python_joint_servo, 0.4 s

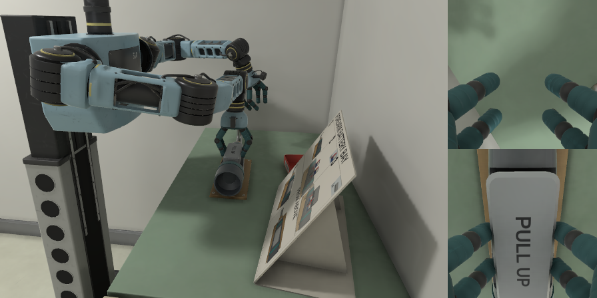R joints 79 -7 -90 77 -101 90 -96, 396 123 877, 0 -2 -100, 100 0 0, 45, tips 19 -30 130, 19 31 131, -19 31 131, -19 -30 131. L joints 64 88 -61 122 -109 80 -94, 458 404 967, 36 16 -92, -56 -75 -35, 37, tips 18 27 131, 19 -27 131, -19 -27 131, -19 27 131. Torso joints 669. Base. Camera 484 -843 1269, -11 92 -37, 99 13 1
right.servo_j([1.385, -0.126, -1.564, 1.336, -1.759, 1.576, -1.681])
right.gripper.move(0.045)
right.move_thumb(0.019, -0.030, 0.130)
right.move_index(0.019, 0.031, 0.131)
right.move_middle(-0.019, 0.031, 0.131)
right.move_ring(-0.019, -0.030, 0.131)
left.servo_j([1.119, 1.542, -1.069, 2.121, -1.898, 1.396, -1.644])
left.gripper.move(0.037)
left.move_thumb(0.018, 0.027, 0.131)
left.move_index(0.019, -0.027, 0.131)
left.move_middle(-0.019, -0.027, 0.131)
left.move_ring(-0.019, 0.027, 0.131)
torso.move(0.669)
base.move(0.000, 0.000, 0.000)

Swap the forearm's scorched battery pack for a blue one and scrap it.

right.servo_j([1.368, -0.128, -1.582, 1.327, -1.772, 1.555, -1.685])
right.gripper.move(0.030)
right.move_thumb(0.019, -0.004, 0.122)
right.move_index(0.019, -0.008, 0.114)
right.move_middle(-0.019, -0.009, 0.114)
right.move_ring(-0.019, 0.009, 0.114)
left.gripper.move(0.038)
left.move_middle(-0.019, -0.028, 0.131)
left.move_ring(-0.019, 0.028, 0.131)
